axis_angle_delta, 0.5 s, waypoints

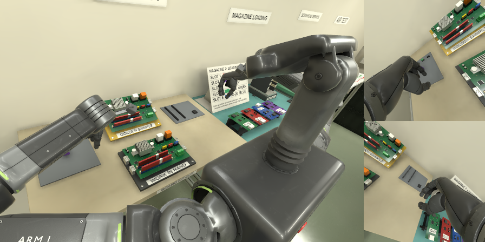R 412 -329 251, 0 0 -100, 100 0 0, 15, tips 15 32 125, 24 61 126, 6 62 125, -10 41 66, -22 39 59. L 452 240 163, 4 0 -100, -100 -3 -4, 10, tips 14 -29 124, 15 -64 125, 7 -43 74, -10 -40 65, -21 -39 60. Camera -52 347 638, 58 -56 -59, -59 -79 16

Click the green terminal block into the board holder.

done
